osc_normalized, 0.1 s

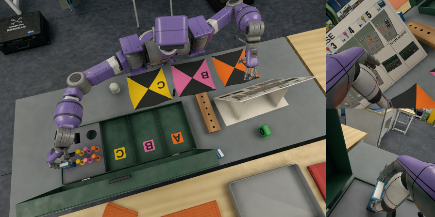R 505 -692 104, 31 -3 -95, -8 -100 0, 45, tips 15 16 124, 23 76 125, 7 76 125, -10 43 56. L 339 378 151, 0 0 -100, -98 17 0, 96, tips 15 12 123, 21 -106 124, 4 -106 125, -13 -107 122. Base. Camera 749 -231 1022, -36 11 -93, 33 94 -2

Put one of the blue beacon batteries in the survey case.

[0.000, 0.005, -0.012, 0.000, 0.000, 0.000, 0.38, 0.000, 0.000, 0.000, 0.000, 0.000, 0.000, 0.000, 0.000, 0.000, 0.000, 0.000, 0.000, 0.000, 0.000, 0.000, 0.000, 0.000, 0.000, -1.00, 0.000, 0.000, 0.000, 0.000, 0.000, 0.000, 0.000, 0.000, 0.000, 0.000, 0.000, 0.000, 0.000, 0.000, 0.000]
